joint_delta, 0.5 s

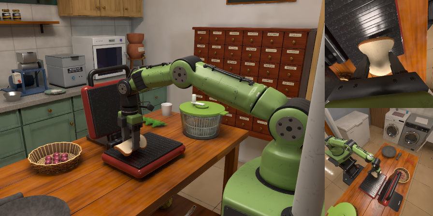R joints -4 67 -4 48 -8 64 -71, 577 33 113, -1 0 -100, -99 17 1, 55. Torso joints 330. Camera -120 688 559, 60 -74 -30, -77 -64 0

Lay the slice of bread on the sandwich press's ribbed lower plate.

R599579479367429547378499
